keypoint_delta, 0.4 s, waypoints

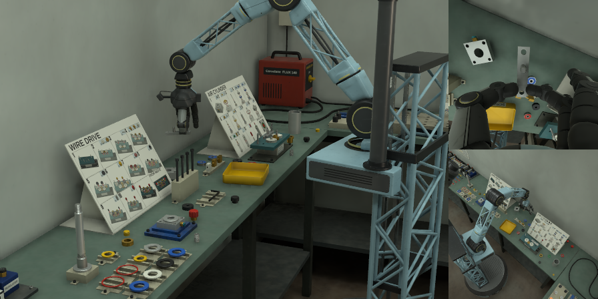R -155 662 2481, 0 100 6, 10 -6 99, 12, tips 0 -21 158, 30 95 176, 0 15 160, -30 97 175. Base. Camera 809, 0 28 96, 100 1 0

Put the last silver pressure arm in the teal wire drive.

R589496512497498509513500478t500514492i500500500m500479488r500498501 B500500500
